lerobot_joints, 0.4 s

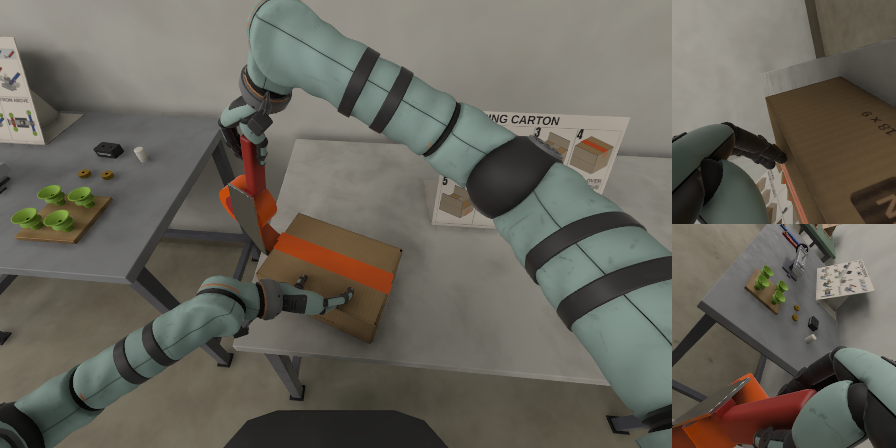R joints 90 14 -48 74 97 -93 33, 503 136 333, 5 -6 -100, 42 91 -4, 16, tips 14 24 104, 16 54 105, 2 53 105. L joints 19 39 -42 124 61 -43 -66, 385 23 114, 74 -36 -56, 39 92 -7, 80, tips 11 6 103, 18 -83 106, 3 -90 105. Torso joints 277. Base. Head 0 45. Camera 120 1 621, 64 0 -77, 0 -100 0
{"right_j1.pos": 90.2, "right_j2.pos": 14.5, "right_j3.pos": -48.1, "right_j4.pos": 74.0, "right_j5.pos": 96.7, "right_j6.pos": -92.8, "right_j7.pos": 32.9, "right_grip.pos": 20, "right_thumb_x.pos": 13.8, "right_thumb_y.pos": 24.3, "right_thumb_z.pos": 104.1, "right_index_x.pos": 15.8, "right_index_y.pos": 53.9, "right_index_z.pos": 105.3, "right_middle_x.pos": 1.9, "right_middle_y.pos": 52.8, "right_middle_z.pos": 104.8, "left_j1.pos": 19.1, "left_j2.pos": 38.8, "left_j3.pos": -42.5, "left_j4.pos": 123.6, "left_j5.pos": 61.1, "left_j6.pos": -43.1, "left_j7.pos": -65.8, "left_grip.pos": 99, "left_thumb_x.pos": 10.6, "left_thumb_y.pos": 6.3, "left_thumb_z.pos": 102.8, "left_index_x.pos": 17.5, "left_index_y.pos": -83.4, "left_index_z.pos": 105.8, "left_middle_x.pos": 3.4, "left_middle_y.pos": -89.6, "left_middle_z.pos": 105.4, "t1.pos": 277.2, "forward.pos": 0.0, "left.pos": 0.0, "turn_left.pos": 0.0, "pan.pos": -0.1, "tilt.pos": 44.7}

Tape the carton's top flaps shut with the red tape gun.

{"right_j1.pos": 85.9, "right_j2.pos": 20.7, "right_j3.pos": -45.4, "right_j4.pos": 85.8, "right_j5.pos": 94.9, "right_j6.pos": -90.4, "right_j7.pos": 35.6, "right_grip.pos": 2, "right_thumb_x.pos": 14.8, "right_thumb_y.pos": 52.4, "right_thumb_z.pos": 92.1, "right_index_x.pos": 16.8, "right_index_y.pos": 30.7, "right_index_z.pos": 95.5, "right_middle_x.pos": 3.8, "right_middle_y.pos": 42.0, "right_middle_z.pos": 100.6, "left_j1.pos": 19.2, "left_j2.pos": 38.7, "left_j3.pos": -42.9, "left_j4.pos": 122.8, "left_j5.pos": 60.7, "left_j6.pos": -43.7, "left_j7.pos": -65.9, "left_grip.pos": 95, "left_thumb_x.pos": 16.6, "left_thumb_y.pos": 6.6, "left_thumb_z.pos": 103.3, "left_index_x.pos": 24.5, "left_index_y.pos": -74.5, "left_index_z.pos": 107.7, "left_middle_x.pos": 2.8, "left_middle_y.pos": -89.3, "left_middle_z.pos": 105.7, "t1.pos": 276.9, "forward.pos": 0.0, "left.pos": 0.1, "turn_left.pos": 0.0, "pan.pos": 0.0, "tilt.pos": 44.7}
